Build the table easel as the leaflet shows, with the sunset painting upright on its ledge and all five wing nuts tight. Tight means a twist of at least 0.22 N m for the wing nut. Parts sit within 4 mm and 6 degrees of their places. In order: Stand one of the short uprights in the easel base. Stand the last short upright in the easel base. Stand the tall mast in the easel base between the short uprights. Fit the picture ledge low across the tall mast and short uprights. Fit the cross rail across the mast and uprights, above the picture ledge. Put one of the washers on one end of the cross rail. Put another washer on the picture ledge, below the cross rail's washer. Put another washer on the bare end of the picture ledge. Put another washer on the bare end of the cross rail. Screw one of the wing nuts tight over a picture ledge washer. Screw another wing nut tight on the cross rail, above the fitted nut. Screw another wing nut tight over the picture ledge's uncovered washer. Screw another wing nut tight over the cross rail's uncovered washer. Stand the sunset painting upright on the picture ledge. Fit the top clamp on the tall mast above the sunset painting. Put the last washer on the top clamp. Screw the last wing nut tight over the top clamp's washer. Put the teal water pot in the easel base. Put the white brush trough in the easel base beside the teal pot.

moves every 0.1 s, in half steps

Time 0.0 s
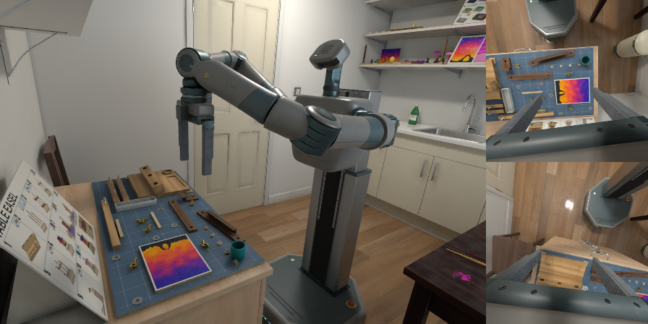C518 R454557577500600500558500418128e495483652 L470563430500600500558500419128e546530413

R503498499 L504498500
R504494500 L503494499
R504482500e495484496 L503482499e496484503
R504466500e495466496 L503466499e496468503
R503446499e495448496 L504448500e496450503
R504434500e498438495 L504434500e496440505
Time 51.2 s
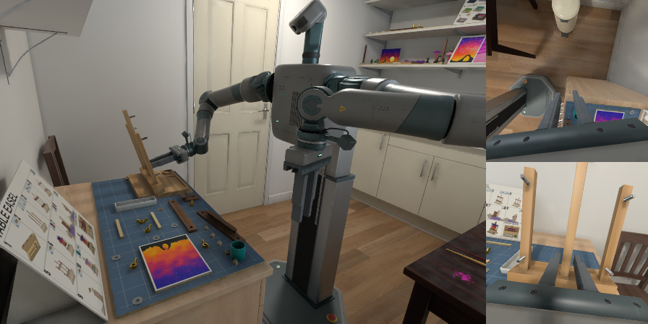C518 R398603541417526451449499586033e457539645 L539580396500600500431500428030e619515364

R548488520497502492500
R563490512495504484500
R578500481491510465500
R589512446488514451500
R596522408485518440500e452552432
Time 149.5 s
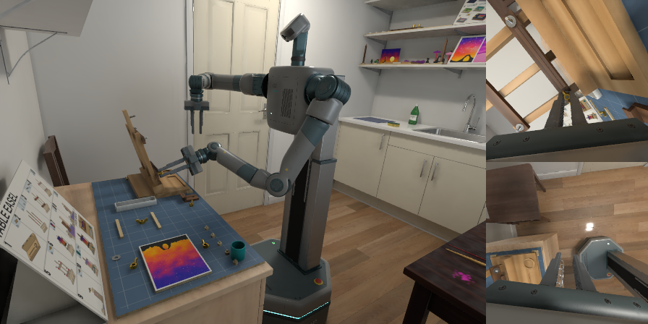C518 R442580616500600500596500528030e450512700 L417605521418527451545585473014e547609519

L502498498471508483493
L502498500433522460500e473482447
L502498498399534439500
L502498498380540427500e450460409
L502498498374542424500
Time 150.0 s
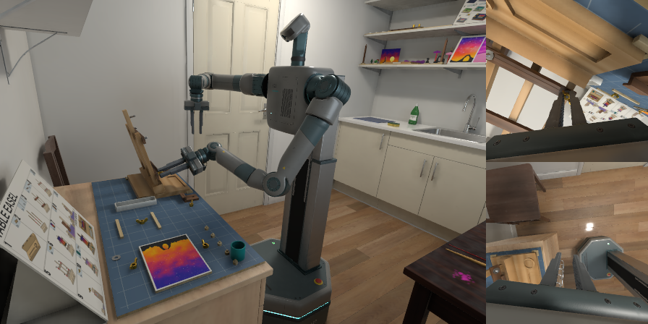C518 R442580616500600500596500528030e450512700 L417605521418527450556549433014e542606509

L502498498372542424500e441444414
L502498498374542424500
L502498498374542422500e435432424
L502498498374542422500
L502498498372542422500e431422438
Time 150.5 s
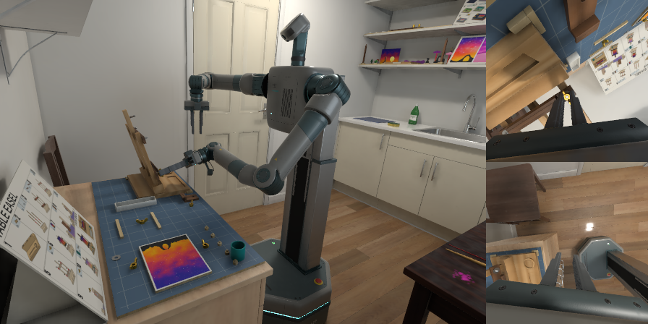C518 R442580616500600500596500528030e450512700 L417605521418528450531449420014e530594493

L502498498372542424500
L500498498372542424500e430412452
L502498498374542424500
L502498498374542422500e429402467
L502498500374542422500
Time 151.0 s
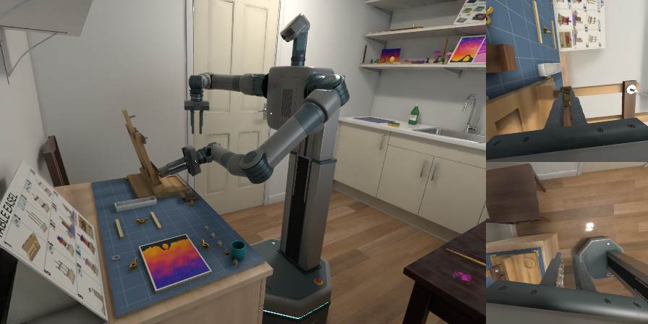C518 R442580616500600500596500528030e450512700 L417605521418527450473404492014e517577483

L502498500372542422500
L502498500372542422500e432394496
L502498500374542422500
L502498500374542422500
L502498500374542422500e438388524
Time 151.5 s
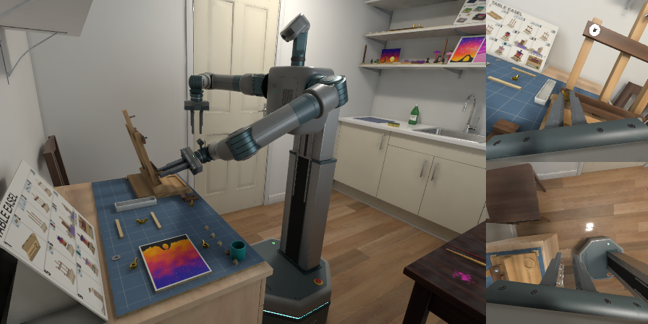C518 R442580616500600500596500528030e450512700 L417605521418527450443462573014e503556482

L502498500374542422500
L502498498374542422500
L502500498374542422500e447390557
L502500498374542422500
L502500498374542422500
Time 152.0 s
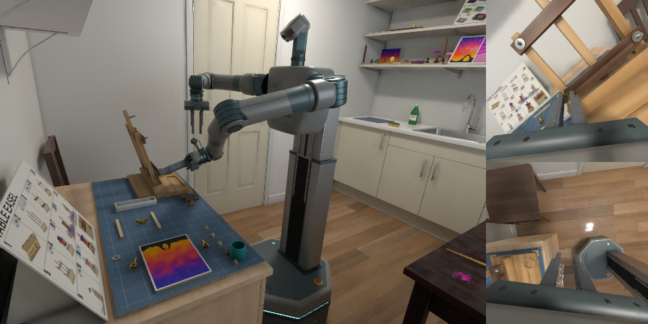C518 R442580616500600500596500528030e450512700 L417605521418527450475561575014e492533492

L502498500374542422500
L502498498378540425500
L502498498386538429500e480446562
L502498498403532441500e494480526
L502498498437520462500
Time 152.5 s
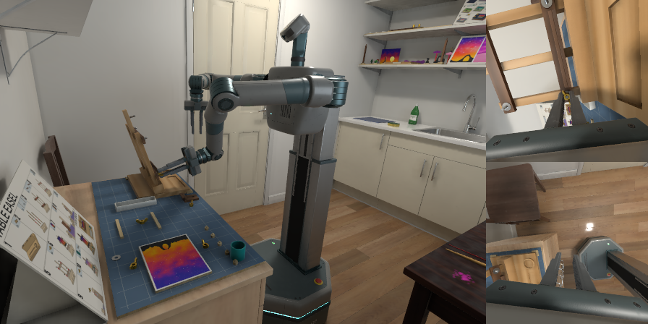C518 R442581616500600500596500528030e450512700 L417605521418527450530595502014e486518505

L502498498470510481500
hold
L502498500
hold
L502498500500500500532
